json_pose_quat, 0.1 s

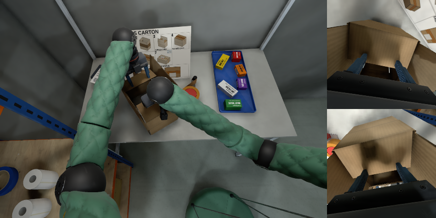R 758 41 225, 43 0 -90, 0 100 0, 79. L 889 42 227, -19 0 -98, 1 -100 0, 80. Base. Camera 414 157 845, 40 -19 -90, -52 -85 -6
{"right": {"position": [0.758, 0.041, 0.225], "rotation": [0.218, -0.001, 0.976, -0.001], "gripper": 0.079}, "left": {"position": [0.889, 0.042, 0.227], "rotation": [0.002, 0.996, 0.002, -0.094], "gripper": 0.080}, "base": [0.000, 0.000, 0.000]}

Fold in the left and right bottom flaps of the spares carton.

{"right": {"position": [0.763, 0.041, 0.209], "rotation": [0.212, -0.001, 0.977, 0.000], "gripper": 0.080}, "left": {"position": [0.884, 0.042, 0.208], "rotation": [0.002, 0.995, 0.004, -0.099]}}
